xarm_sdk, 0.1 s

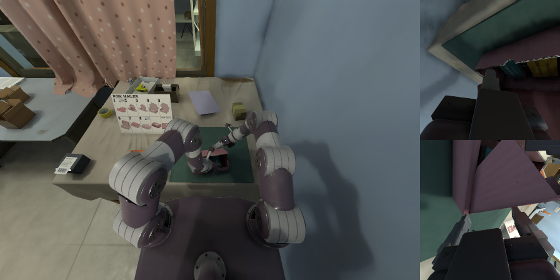R 520 -53 839, -1 65 -76, -56 63 54, 94. L 382 -49 841, 34 -51 -79, 65 73 -20, 0. Base. Head 0 54. Camera 16 0 1624, 58 0 -81, 0 -100 0
right.set_servo_cartesian([520.1, -53.4, 839.4, 144.6, 20.8, -152.3])
right.set_gripper_position(850)
left.set_servo_cartesian([381.5, -49.1, 841.1, -166.0, 35.6, 146.4])
left.set_gripper_position(0)
base.move(0.0, 0.0, 0.0)
head.move(0.1, 54.4)

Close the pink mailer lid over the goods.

right.set_servo_cartesian([517.3, -53.6, 829.4, 145.0, 20.6, -151.7])
right.set_gripper_position(849)
left.set_servo_cartesian([383.6, -49.3, 837.3, -166.0, 35.5, 146.3])
base.move(0.0, -0.1, 0.0)
head.move(0.0, 54.3)
